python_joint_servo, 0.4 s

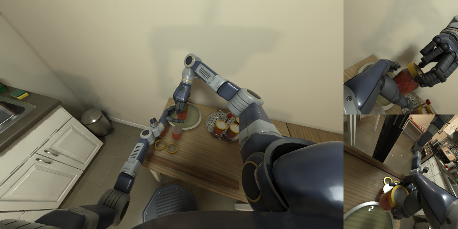R joints 26 75 -70 47 99 -111 -113, 520 -181 247, 0 0 -100, -75 66 0, 63, tips 15 7 125, 24 84 125, 6 86 125, -10 43 56, -22 42 51. L joints -21 17 -9 64 106 -25 -19, 523 -166 187, 0 -100 -7, -100 0 0, 96, tips 15 12 123, 21 -106 124, 4 -106 126, -12 -107 122, -27 -103 103. Torso joints 689. Base. Camera 108 -19 742, 60 -14 -79, -23 -97 0
right.servo_j([0.452, 1.317, -1.222, 0.823, 1.736, -1.941, -1.978])
right.gripper.move(0.063)
right.move_thumb(0.015, 0.007, 0.125)
right.move_index(0.024, 0.084, 0.125)
right.move_middle(0.006, 0.086, 0.125)
right.move_ring(-0.010, 0.043, 0.056)
right.move_little(-0.022, 0.042, 0.051)
left.servo_j([-0.369, 0.296, -0.153, 1.114, 1.855, -0.431, -0.327])
left.gripper.move(0.096)
left.move_thumb(0.015, 0.012, 0.123)
left.move_index(0.021, -0.106, 0.124)
left.move_middle(0.004, -0.106, 0.126)
left.move_ring(-0.012, -0.107, 0.122)
left.move_little(-0.027, -0.103, 0.103)
torso.move(0.689)
base.move(0.000, 0.000, 0.000)

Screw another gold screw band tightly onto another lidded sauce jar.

right.servo_j([0.452, 1.318, -1.221, 0.824, 1.737, -1.942, -1.975])
right.gripper.move(0.047)
right.move_thumb(0.017, 0.044, 0.118)
right.move_index(0.022, 0.066, 0.123)
right.move_middle(0.007, 0.068, 0.122)
right.move_ring(-0.011, 0.043, 0.056)
right.move_little(-0.021, 0.041, 0.051)
left.servo_j([-0.456, 0.338, -0.132, 1.057, 1.941, -0.369, -0.409])
left.move_thumb(0.015, 0.013, 0.123)
left.move_index(0.021, -0.105, 0.125)
left.move_ring(-0.012, -0.107, 0.121)
left.move_little(-0.028, -0.104, 0.103)
